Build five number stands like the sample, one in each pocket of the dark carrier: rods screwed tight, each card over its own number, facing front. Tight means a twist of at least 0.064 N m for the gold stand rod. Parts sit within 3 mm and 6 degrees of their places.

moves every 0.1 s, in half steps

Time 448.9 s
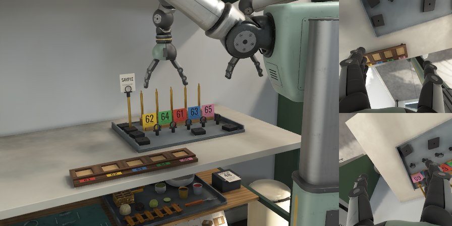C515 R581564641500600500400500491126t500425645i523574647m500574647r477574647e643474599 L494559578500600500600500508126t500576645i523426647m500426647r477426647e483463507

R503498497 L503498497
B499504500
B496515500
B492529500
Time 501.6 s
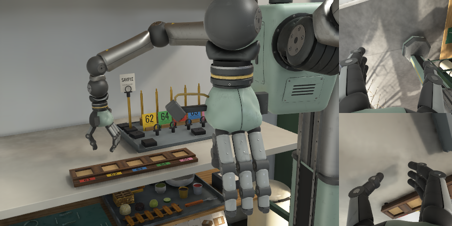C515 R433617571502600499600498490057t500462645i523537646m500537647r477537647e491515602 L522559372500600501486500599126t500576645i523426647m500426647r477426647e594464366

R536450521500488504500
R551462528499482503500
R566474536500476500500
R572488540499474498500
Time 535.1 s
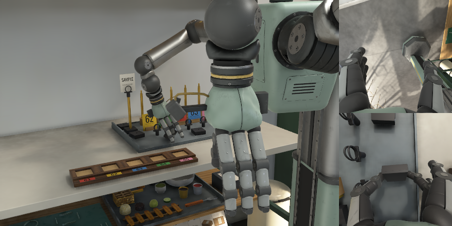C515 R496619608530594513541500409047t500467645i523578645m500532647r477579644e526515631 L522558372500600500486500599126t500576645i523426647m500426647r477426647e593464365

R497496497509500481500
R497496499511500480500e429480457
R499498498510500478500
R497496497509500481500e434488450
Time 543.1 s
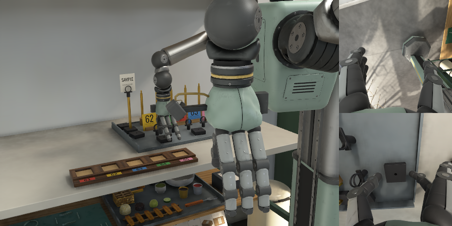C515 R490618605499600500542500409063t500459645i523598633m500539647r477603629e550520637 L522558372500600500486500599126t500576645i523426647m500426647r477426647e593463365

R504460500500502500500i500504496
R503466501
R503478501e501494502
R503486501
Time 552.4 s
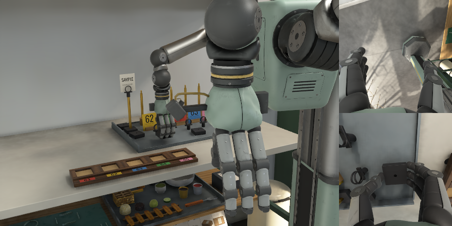C515 R489617604500600499541499409047t500467645i523532647m500532647r477532647e548517637 L522558372500600500486500599126t500576645i523426647m500426647r477426647e593463365

hold
hold
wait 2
R503496497
R502494495
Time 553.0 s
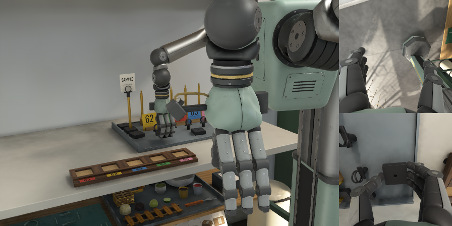C515 R489617604500600499541499409047t500467645i523532647m500532647r477532647e548517637 L522558372500600500486500599126t500576645i523426647m500426647r477426647e593463365

R501494488
R500496480
R498496475
R497496469
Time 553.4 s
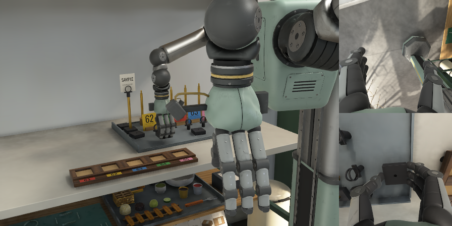C515 R489616601500600499541499409047t500467645i523532647m500532647r477532647e546517637 L522558372500600500486500599126t500576645i523426647m500426647r477426647e593463365

R496496462
R496496456499500498500
R496496451
R497498449
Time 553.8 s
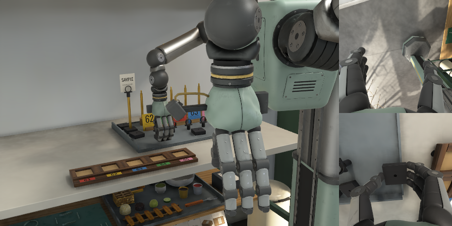C515 R488616591501600498541498409047t500467645i523532647m500532647r477532647e538515635 L522558372500600500486500599126t500576645i523426647m500426647r477426647e593463365

R496496445
R494494446
R491496445
R489498446
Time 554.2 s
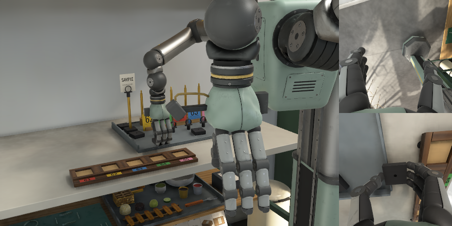C515 R486616580501600499541498409047t500467645i523532647m500532647r477532647e528514632 L522558372500600500486500599126t500576645i523426647m500426647r477426647e593463365

R486496447
R485494450
R485494452
R484496453
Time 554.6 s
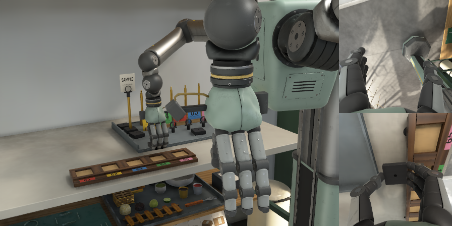C515 R482616569501600499541498409047t500467645i523532647m500532647r477532647e516514626 L522559372500600500486500599126t500576645i523426647m500426647r477426647e593463365

R479496452
R475496454
R473498453
R471498454
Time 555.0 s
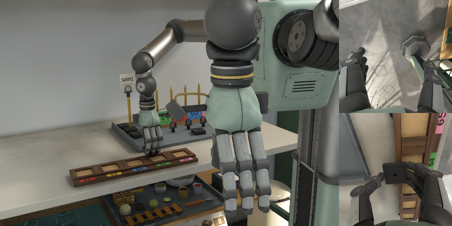C515 R477616558501600499541498409047t500467645i523532647m500532647r477532647e506514618 L522559372500600500486500599126t500576645i523426647m500426647r477426647e593463365

R469498455
R469498455e455496458
R473498459
R475496463
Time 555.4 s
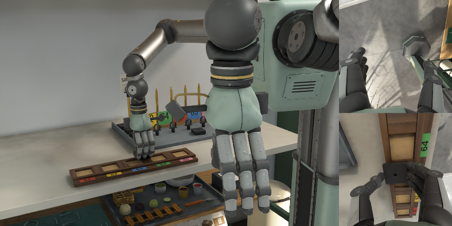C515 R470617549501600498541498409047t500467645i523532647m500532647r477532647e497513610 L522559372500600500486500599126t500576645i523426647m500426647r477426647e593463365

R479496468
R482496473
R487496480
R491496484
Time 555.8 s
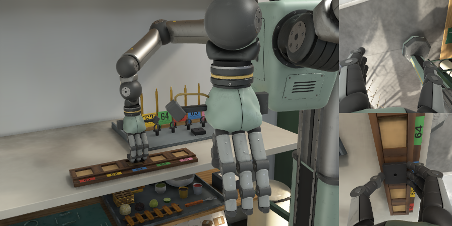C515 R465617542501600499541498409047t500467645i523532647m500532647r477532647e492514604 L522559372500600500486500599126t500576645i523426647m500426647r477426647e593463365

R493496490
R496496495
R499498498
hold
